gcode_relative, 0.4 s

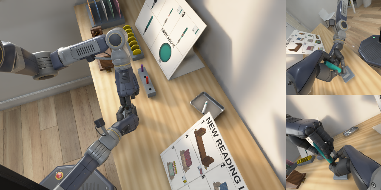R 402 273 849, -7 94 -34, 100 8 0, 0, tips 16 36 124, 16 57 125, 6 45 62, -10 43 56, -22 42 51. L 404 269 903, 0 0 -100, -13 99 0, 9, tips 15 -35 123, 24 -60 125, 6 -58 124, -11 -43 56, -22 -42 51. Base. Camera 484 -205 1666, -1 54 -84, 100 -7 -6

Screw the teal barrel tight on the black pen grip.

T1 G91 G1 X0.0 Y0.0 Z0.0 A0.0 B0.0 C0.0 S0.0
T2 G91 G1 X0.3 Y0.1 Z-0.1 A0.3 B0.2 C-24.4 S7.1
T2 M100 (thumb) -1.3 22.2 7.9
T2 M100 (index) 1.7 -14.6 4.3
T2 M100 (middle) -0.1 -9.6 4.0
